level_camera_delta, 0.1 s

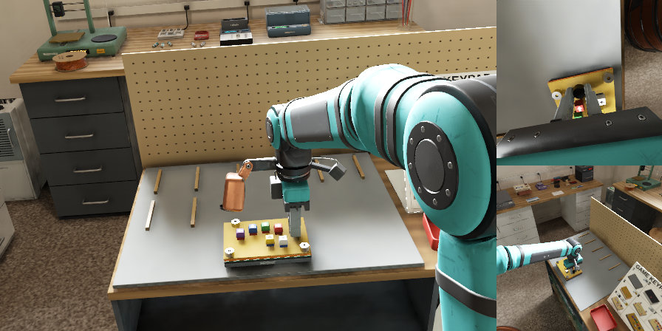R 55 622 853, 0 100 0, 4 0 -100, 21. Base. Camera 1412, -3 49 87, 100 6 0

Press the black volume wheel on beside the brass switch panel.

R500502500500500500490 B500500500
